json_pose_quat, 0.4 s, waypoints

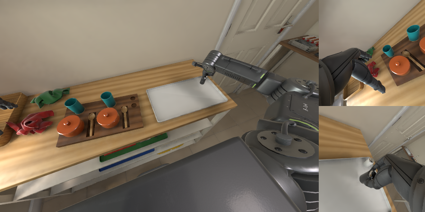R 524 -474 948, 0 -1 -100, 60 -80 1, 15, tips 12 20 105, 13 57 105, 5 37 53, -9 35 47, -18 35 43. L 431 369 1110, 0 0 -100, -100 0 0, 81, tips 13 10 103, 18 -89 104, 3 -90 105, -11 -90 102, -24 -88 86. Base. Head -20 55. Camera 120 -25 1403, 54 -20 -82, -34 -94 0
{"right": {"position": [0.524, -0.474, 0.948], "rotation": [0.003, 0.948, 0.319, 0.000], "gripper": 0.015, "thumb": [0.012, 0.020, 0.105], "index": [0.013, 0.057, 0.105], "middle": [0.005, 0.037, 0.053], "ring": [-0.009, 0.035, 0.047], "little": [-0.018, 0.035, 0.043]}, "left": {"position": [0.431, 0.369, 1.110], "rotation": [0.001, 0.707, -0.707, -0.001], "gripper": 0.081, "thumb": [0.013, 0.010, 0.103], "index": [0.018, -0.089, 0.104], "middle": [0.003, -0.090, 0.105], "ring": [-0.011, -0.090, 0.102], "little": [-0.024, -0.088, 0.086]}, "base": [0.000, 0.000, 0.000], "head": [-0.350, 0.961]}

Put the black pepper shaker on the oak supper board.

{"right": {"position": [0.523, -0.371, 0.951], "rotation": [-0.002, 0.938, 0.348, -0.001], "gripper": 0.000, "thumb": [0.013, 0.034, 0.101], "index": [0.015, 0.043, 0.101], "ring": [-0.009, 0.036, 0.047]}, "left": {"position": [0.432, 0.370, 1.110], "rotation": [0.001, 0.707, -0.707, 0.000]}, "head": [-0.347, 0.961]}
